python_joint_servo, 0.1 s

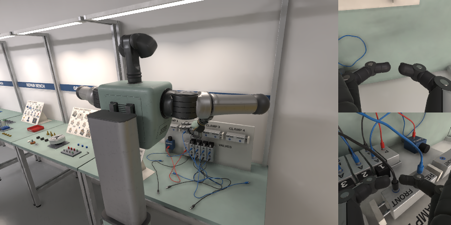R joints 83 52 -102 115 -39 -6 60, 518 -75 236, 23 56 -79, -3 82 57, 12, tips 0 -16 129, 23 99 133, 0 14 131, -23 103 129. L joints 84 75 -97 106 -74 -6 11, 460 432 201, 6 -2 -100, 33 94 0, 11, tips 0 15 129, 23 -103 129, 0 -14 130, -23 -103 129. Torso joints 924. Base. Camera -587 -534 793, 83 47 -31, 48 -87 -5
right.servo_j([1.450, 0.901, -1.773, 2.014, -0.674, -0.108, 1.040])
right.gripper.move(0.012)
right.move_thumb(0.000, -0.016, 0.129)
right.move_index(0.023, 0.099, 0.133)
right.move_middle(0.000, 0.014, 0.131)
right.move_ring(-0.023, 0.103, 0.129)
left.servo_j([1.466, 1.306, -1.689, 1.849, -1.296, -0.101, 0.190])
left.gripper.move(0.011)
left.move_thumb(0.000, 0.015, 0.129)
left.move_index(0.023, -0.103, 0.129)
left.move_middle(0.000, -0.014, 0.130)
left.move_ring(-0.023, -0.103, 0.129)
torso.move(0.924)
base.move(0.000, 0.000, 0.000)

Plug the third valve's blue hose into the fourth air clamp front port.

right.servo_j([1.478, 0.944, -1.779, 2.059, -0.689, -0.106, 1.057])
right.move_thumb(0.000, -0.015, 0.129)
right.move_index(0.023, 0.103, 0.128)
left.servo_j([1.469, 1.308, -1.688, 1.853, -1.299, -0.101, 0.192])
left.gripper.move(0.012)
left.move_middle(0.000, -0.014, 0.131)
torso.move(0.922)
